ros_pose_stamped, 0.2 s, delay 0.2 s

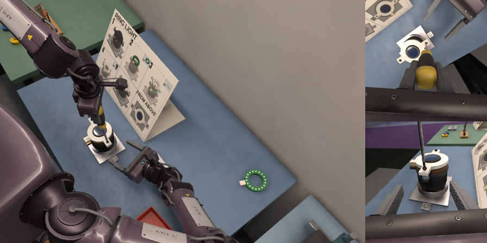R 329 -37 974, -8 97 -22, 100 8 0, 80. L 322 21 1152, 0 1 -100, -79 -61 -1, 28. Base. Camera 73 -474 1937, 43 32 -85, 64 -77 4
right_pose: {position: {x: 0.3288, y: -0.0368, z: 0.9736}, orientation: {x: -0.529, y: -0.573, z: -0.424, w: 0.460}}
right_gripper: {position: 0.0799}
left_pose: {position: {x: 0.3223, y: 0.0212, z: 1.1525}, orientation: {x: -0.897, y: 0.442, z: 0.000, w: 0.003}}
left_gripper: {position: 0.0285}
base: {forward: 0.0000, left: 0.0000, turn_left: 0.000}

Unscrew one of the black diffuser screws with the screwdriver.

right_pose: {position: {x: 0.3290, y: -0.0369, z: 0.9733}, orientation: {x: -0.529, y: -0.573, z: -0.424, w: 0.460}}
left_pose: {position: {x: 0.3228, y: 0.0200, z: 1.1534}, orientation: {x: -0.938, y: 0.346, z: -0.001, w: -0.002}}
left_gripper: {position: 0.0000}
base: {forward: 0.0000, left: -0.0001, turn_left: 0.000}
